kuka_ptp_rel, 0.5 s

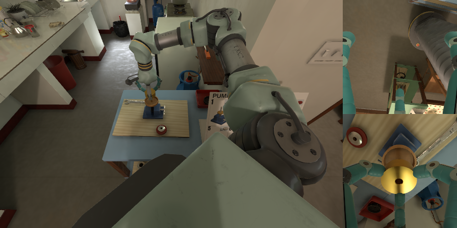R joints 100 46 -113 92 -109 87 -129, 531 -300 182, 0 0 -100, 84 -54 0, 47, tips 0 -33 136, 27 15 133, -27 15 133. L joints 126 47 -101 110 -102 120 -68, 421 230 428, 0 0 -100, 0 -100 0, 142, tips 0 82 147, 71 -41 147, -71 -41 147. Torso joints 498. Base. Head -41 53. Camera 83 -50 665, 45 -40 -80, -66 -75 0

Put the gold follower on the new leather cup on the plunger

R: PTP_REL {A1 -1.09, A2 -0.14, A3 -0.01, A4 -0.44, A5 -0.26, A6 -0.98, A7 0.28}
R: GRIP(32.0)
